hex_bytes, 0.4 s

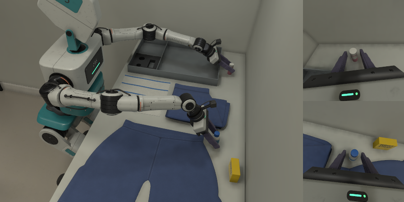R 297 962 762, 58 81 -9, -16 0 -99, 62. L 483 963 1308, 81 59 -4, -5 1 -100, 51. Base. Camera 1009, 0 69 73, 100 -1 0

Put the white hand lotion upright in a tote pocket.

7FD8008068008008009537FC7FE803800800800AD3800800800
